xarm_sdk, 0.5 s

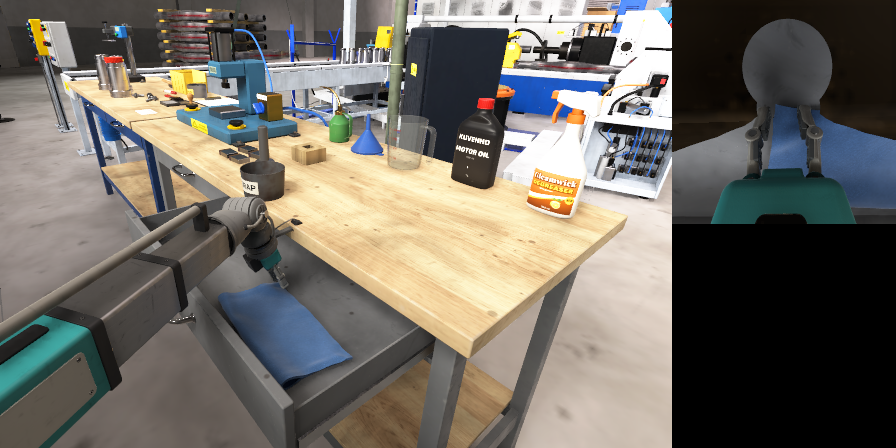R 420 -665 769, 1 -34 -94, -100 0 0, 28. Camera -212 -296 1277, 68 -58 -45, -64 -77 2
arm.set_servo_cartesian([420.2, -664.7, 769.0, -179.7, -20.0, -89.9])
arm.set_gripper_position(339)

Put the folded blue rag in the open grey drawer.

arm.set_servo_cartesian([420.1, -664.7, 760.9, -179.7, -20.0, -89.8])
